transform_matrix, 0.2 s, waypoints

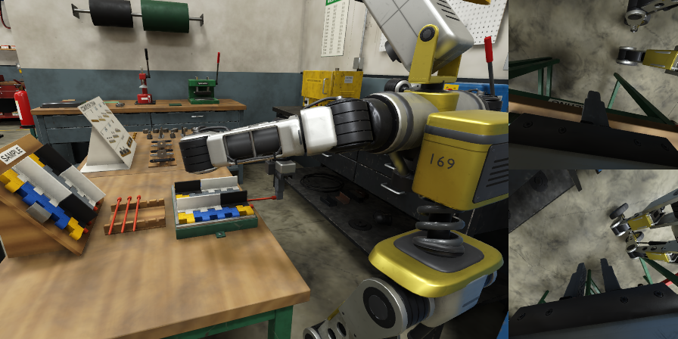R 291 -215 153, 0 0 -100, -91 41 0, 28. L 325 190 41, 0 0 -100, -99 13 0, 0. Base. Camera -355 612 412, 85 -41 -34, -43 -90 2
right matrix: -0.413 -0.911 0.002 0.291 -0.911 0.413 -0.002 -0.215 0.001 -0.002 -1.000 0.153; gripper: 0.028
left matrix: -0.131 -0.991 -0.002 0.325 -0.991 0.131 -0.001 0.190 0.001 0.001 -1.000 0.041; gripper: 0.000
base: 0.000 0.000 0.000

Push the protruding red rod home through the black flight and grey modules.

right matrix: -0.414 -0.910 -0.001 0.290 -0.910 0.414 -0.004 -0.215 0.004 0.000 -1.000 0.153
left matrix: -0.132 -0.991 -0.001 0.327 -0.991 0.132 -0.002 0.205 0.002 0.001 -1.000 0.041
